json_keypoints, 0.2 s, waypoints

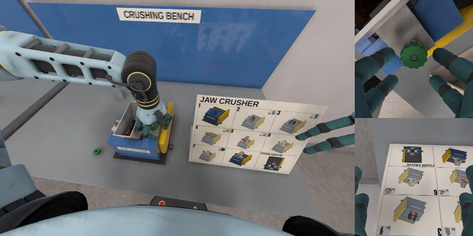R 284 -369 271, 0 0 -100, 0 100 0, 112, tips 19 -66 131, 19 66 131, -19 66 131, -19 -66 131. L 347 102 182, 0 0 -100, 75 -66 0, 41, tips 19 28 131, 19 -29 132, -19 -28 131, -19 28 131. Camera 126 6 543, 60 5 -79, 9 -100 0
{"right": {"points": [283.9, -369.0, 390.7, 283.7, -434.8, 270.7, 283.6, -303.1, 270.7], "thumb": [18.6, -65.9, 131.1], "index": [18.6, 65.7, 131.2], "middle": [-18.6, 65.7, 131.2], "ring": [-18.6, -65.7, 131.2]}, "left": {"points": [346.5, 102.4, 302.3, 369.7, 82.2, 182.4, 323.9, 122.5, 182.2], "thumb": [18.7, 28.4, 131.2], "index": [18.6, -28.8, 131.6], "middle": [-18.6, -27.6, 131.2], "ring": [-18.6, 27.5, 131.0]}}

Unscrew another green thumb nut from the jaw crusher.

{"right": {"points": [283.9, -368.8, 390.7, 283.7, -434.8, 270.8, 283.6, -303.1, 270.5], "thumb": [18.6, -65.8, 131.2]}, "left": {"points": [346.5, 102.5, 302.2, 361.8, 89.2, 182.3, 331.7, 115.7, 182.2], "thumb": [18.7, 20.9, 130.2], "index": [18.6, -18.5, 130.1], "middle": [-18.6, -18.6, 129.7], "ring": [-18.6, 18.4, 129.6]}}
